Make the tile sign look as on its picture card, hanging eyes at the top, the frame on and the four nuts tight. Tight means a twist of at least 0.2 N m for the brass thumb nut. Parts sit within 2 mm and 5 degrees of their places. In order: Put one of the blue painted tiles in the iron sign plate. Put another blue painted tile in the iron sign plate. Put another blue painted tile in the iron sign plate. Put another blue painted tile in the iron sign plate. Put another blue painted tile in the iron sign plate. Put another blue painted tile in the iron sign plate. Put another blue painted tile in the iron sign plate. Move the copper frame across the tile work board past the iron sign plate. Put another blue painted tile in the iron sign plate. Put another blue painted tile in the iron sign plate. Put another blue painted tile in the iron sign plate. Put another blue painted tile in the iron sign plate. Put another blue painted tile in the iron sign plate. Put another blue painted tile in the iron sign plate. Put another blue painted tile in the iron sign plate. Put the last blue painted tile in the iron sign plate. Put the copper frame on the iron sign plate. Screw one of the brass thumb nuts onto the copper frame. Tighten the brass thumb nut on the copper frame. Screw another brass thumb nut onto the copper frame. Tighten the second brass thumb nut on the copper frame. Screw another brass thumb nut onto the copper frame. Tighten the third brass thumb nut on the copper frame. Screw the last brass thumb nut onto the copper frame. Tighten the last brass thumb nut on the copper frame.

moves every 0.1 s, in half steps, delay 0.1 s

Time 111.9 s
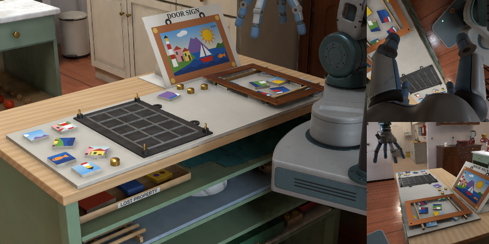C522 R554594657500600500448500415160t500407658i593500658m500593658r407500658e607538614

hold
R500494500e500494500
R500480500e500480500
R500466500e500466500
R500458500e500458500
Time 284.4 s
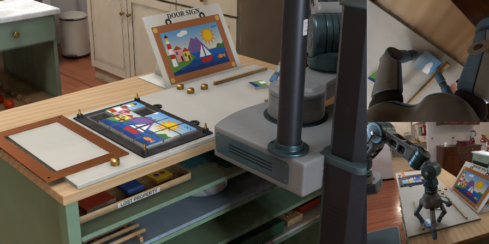C522 R596660742502600498549497413065t500456658i624500638m500540653r377500638e592557684

Rm500512506
Rm500513507
R498524499m500515507
R499514497m500516508
R499502497m500517507
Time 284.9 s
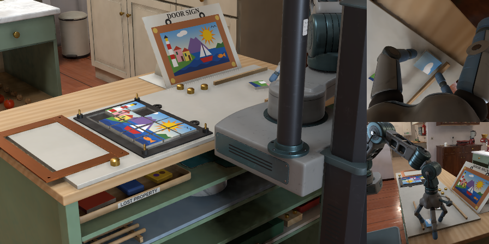C522 R595660742502600498549497413069t500453658i624500638m500541655r376500638e592557684

R502486496m500517506
R502482494m500517503
Rm500505500
Rm500493497
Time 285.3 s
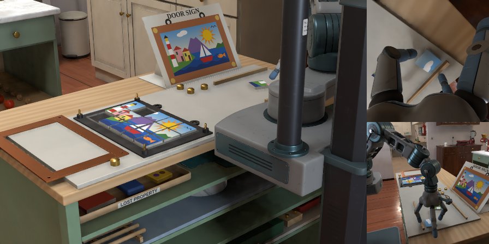C522 R595657742501600499549499413084t500453658i624500638m500556662r376500638e592554682

Rm500490496
Rm500492497
Rt500504500m500492498
R493504506500490500500t500506499i498500501m500491498r502500502
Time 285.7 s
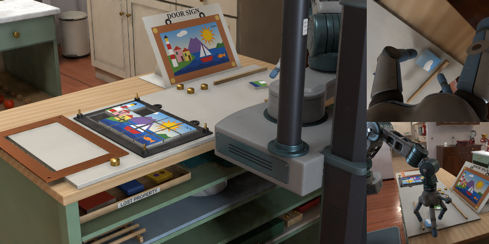C522 R595657742500600500549500413077t500453658i624500638m500549658r376500638e593554681

R488510512500482500500t500503500i499500500m500496500r501500500
R488516512500486500500t500506499i498500502m500490498r502500502
R494518508t500499501i501500499m500501501r499500499
R498514504
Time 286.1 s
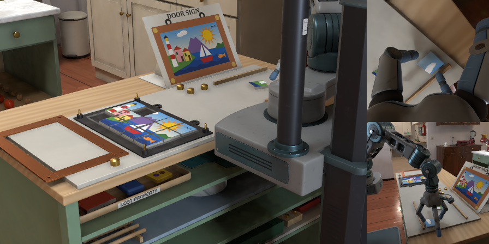C522 R594659744500600500557500418064t500458657i623500639m500542657r377500639e592555683

R499510502i501500499m500504501
R498506506t500499500
R495504507
R494502510m500501500
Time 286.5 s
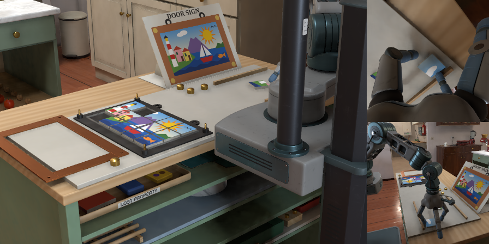C522 R593661745500600500557500418067t500457658i624500638m500543658r376500638e592557684

R491500511
R495494507
R500488500m500498500
R508480490m500498500
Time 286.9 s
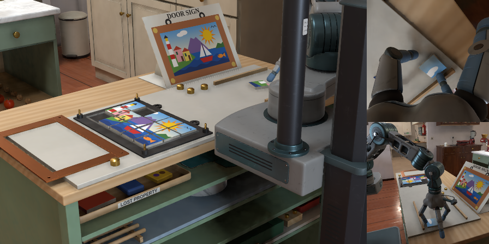C522 R592660747500600500557500418069t500457658i624500638m500545658r376500638e590558685

R510478487e513488479
R506484490
hold
hold
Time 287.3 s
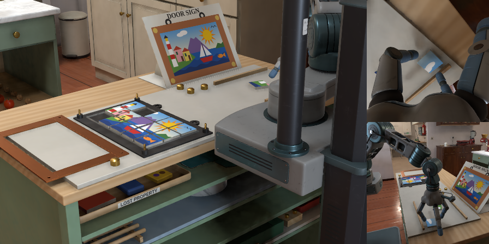C522 R594656745500600500557500418068t500457658i624500638m500544658r376500638e592555682

R500500500
hold
hold
hold
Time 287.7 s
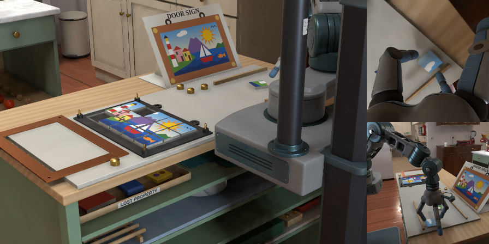C522 R594656744500600500557500418067t500457658i624500638m500543658r376500638e592555682

R504506495t500506500m500495500
R508514490500502500500
R508524492t500506500m500495500
R503530497t500505500m500495500
R500532500t500504500m500495500
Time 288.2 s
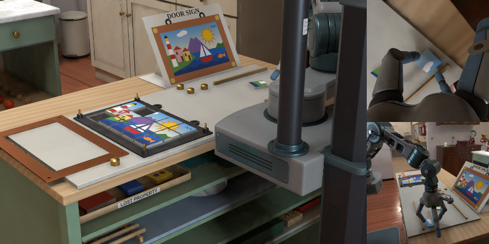C522 R595659743500600500556500417057t500463658i624500638m500539658r376500638e593556682

R500526500t500504499i499500501m500495499r501500501
R501516498t500506498i496500504m500493498r503500503
Rt500506498i494500505m500491497r506500505
Rt500507498i493500506m500490497r507500506
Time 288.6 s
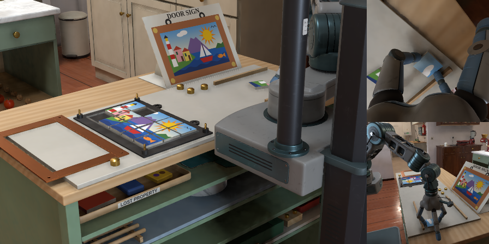C522 R595662743500600501556500417051t500465657i623500639m500535657r377500639e593557684

Rt500508498i493500505m500489497r507500505
Rt500509497i493500505m500488496r507500505
R501512498i493500505m500487496r507500505
R501508498i493500505r507500505
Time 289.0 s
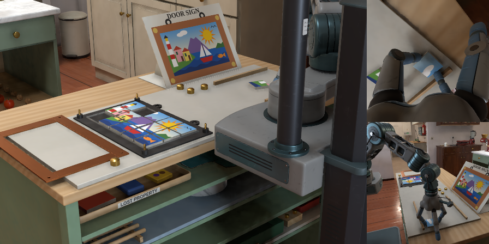C522 R595663743500600501556501417050t500466657i615500645m500535657r385500645e593557684

R501506498i493500505r507500505
R501504498i493500504m500488497r507500504
R501502498t500508498i493500504r507500504
Ri493500504r506500503
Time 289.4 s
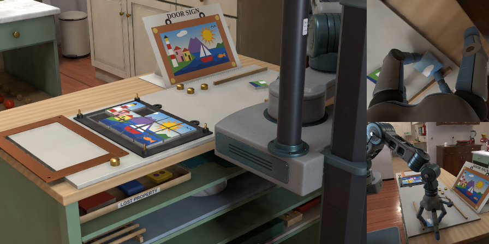C522 R595663743500600500556500417049t500466657i607500651m500535656r393500651e593557684

R501494498i493500503r506500503
R501480498m500489497r505500503
R501476498r504500502
Rt500507498i499500501m500488496
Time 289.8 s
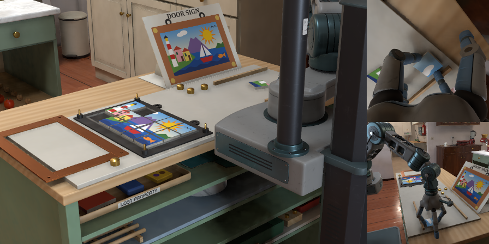C522 R595661743500600500556500417049t500466657i599500655m500535657r400500655e593556683

hold
hold
R491480496500496500500
R479460489500492500500t500506498m500489496
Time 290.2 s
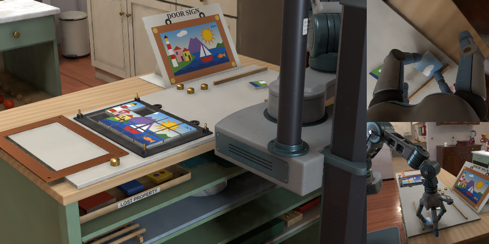C522 R595659743500600500556500417049t500467657i598500656m500535657r402500656e593556682

R458456481499486502500t500505498
R441468469497478501500m500490497
R418484457497470503500
R398494447498462504500m500491497e465476470
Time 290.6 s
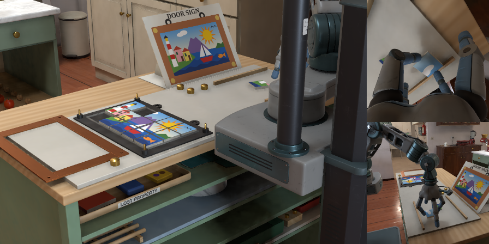C522 R587652739499600500564500423050t500466657i598500656m500535657r402500656e590550678

R386498440498458504500e461480469
R383498437498456504500t500505499
R382498436498456506500
R379500437498456506500
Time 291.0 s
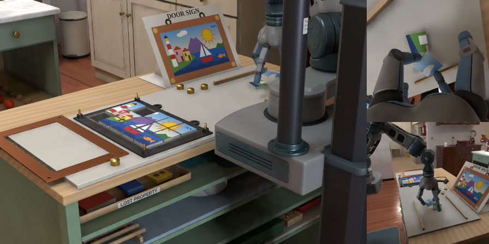C522 R565651727498600499583501445050t500466657i598500656m500535657r402500656e581545671

R381500438498456506500
R381500438498456506500
R378498439498456506500e448500485
R378498439500456504500e447502482
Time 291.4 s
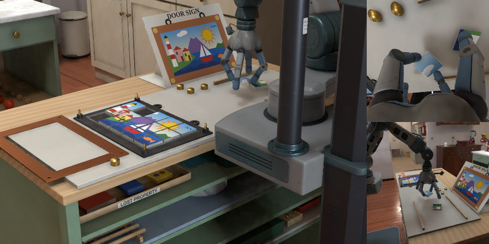C522 R539651714495600496597504474050t500466657i598500656m500535657r402500656e570542667

R381500438500456504500
R381500438500456506500
R381502438500456506500
R381500438500456506500
